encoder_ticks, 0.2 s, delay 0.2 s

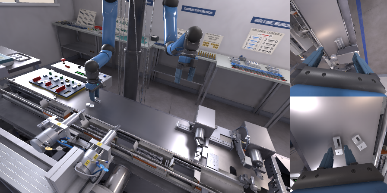R joints 16 7 90 0 -97 106, 464 -328 932, 0 0 -100, 84 -54 0, 36. L joints -5 39 87 0 -113 28, 661 161 1185, 21 -2 -98, -38 92 -10, 94. Torso joints 845. Base. Camera 1265 -221 1523, -78 23 -58, 20 97 12
2233,2128,3072,2047,943,3256,36,1986,2490,3033,2046,759,2372,94,845,0,0,2048

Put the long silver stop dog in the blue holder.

2233,2128,3059,2047,956,3256,36,1987,2490,3033,2047,759,2372,94,845,0,0,2048
